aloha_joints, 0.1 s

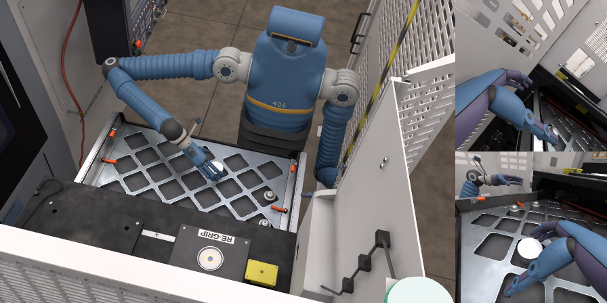R joints 14 79 -18 141 -78 47 -157, 385 -216 41, -34 52 -79, 81 59 4, 116, tips 15 -27 139, 23 111 142, 6 111 142, -11 112 137. L joints 2 5 11 144 39 -62 68, 554 192 117, 50 -86 -10, -86 -50 -5, 116, tips 15 27 139, 23 -111 142, 6 -111 142, -11 -111 137. Torso joints 447. Camera 1445 -19 1460, -62 -8 -78, -22 97 7
[0.035, 0.087, 0.191, 2.506, 0.679, -1.090, 1.181, 1.00, 0.015, 0.027, 0.139, 0.023, -0.111, 0.142, 0.006, -0.111, 0.142, -0.011, -0.111, 0.137, 0.244, 1.370, -0.321, 2.467, -1.367, 0.824, -2.747, 1.00, 0.015, -0.027, 0.139, 0.023, 0.111, 0.142, 0.006, 0.111, 0.142, -0.011, 0.112, 0.137, 0.447]

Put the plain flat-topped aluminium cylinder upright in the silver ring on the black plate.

[0.035, 0.087, 0.191, 2.505, 0.679, -1.090, 1.181, 1.00, 0.015, 0.027, 0.139, 0.023, -0.111, 0.142, 0.006, -0.111, 0.142, -0.011, -0.111, 0.137, 0.246, 1.369, -0.322, 2.467, -1.367, 0.825, -2.746, 1.00, 0.016, -0.027, 0.139, 0.023, 0.113, 0.142, 0.006, 0.110, 0.142, -0.011, 0.111, 0.137, 0.447]
